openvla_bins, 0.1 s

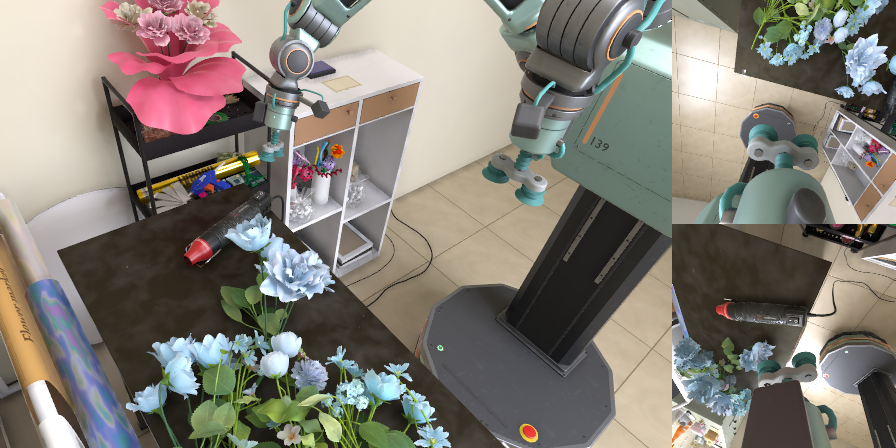R -128 -134 935, -25 88 40, 28 -33 90, 40. L 207 -45 557, -11 73 67, -63 -58 52, 40. Camera 696, 11 -73 -67

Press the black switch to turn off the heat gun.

121 134 131 122 137 135 255 128 128 128 128 128 128 255
